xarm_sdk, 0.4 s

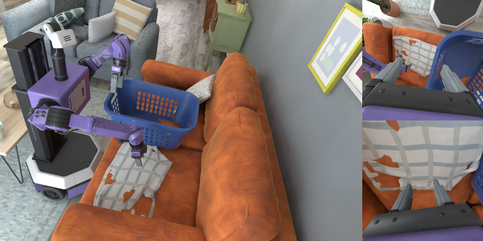R 576 -230 169, 20 4 -98, -7 100 3, 50. L 378 -35 466, 0 -31 -95, 0 95 -31, 94. Camera 713 -1031 1202, 3 76 -65, 98 13 18
right.set_servo_cartesian([576.2, -230.3, 169.0, 178.3, 11.6, -176.2])
right.set_gripper_position(454)
left.set_servo_cartesian([378.3, -34.6, 465.5, -162.0, 0.0, 179.8])
left.set_gripper_position(850)

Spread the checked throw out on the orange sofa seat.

right.set_servo_cartesian([604.7, -192.6, 163.8, 177.9, 15.0, -157.5])
left.set_servo_cartesian([378.4, -34.5, 465.5, -162.0, 0.0, 179.8])
